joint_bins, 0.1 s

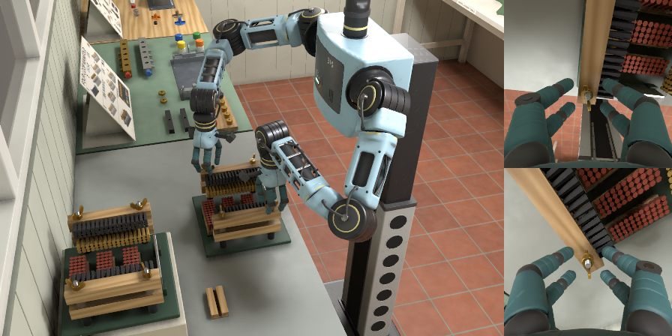R joints 75 36 -95 103 -105 80 -169, 438 -109 148, 0 0 -100, 54 84 0, 35, tips 18 -25 131, 19 26 131, -19 25 131, -19 -25 131. L joints 26 38 -57 132 45 -108 168, 301 111 148, 0 0 -100, 11 -99 0, 35, tips 19 26 131, 19 -26 131, -19 -26 131, -19 25 131. Torso joints 864. Base. Camera 622 1228 1115, -19 -79 -59, -97 24 -1

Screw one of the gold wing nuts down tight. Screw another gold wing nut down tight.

129 128 127 128 129 127 128 80 128 128 128 128 128 128 128 128 128 128 128 128 128 128 128 128 128 128 128 81 128 128 128 128 128 128 128 128 128 128 128 128 128 128 128 128
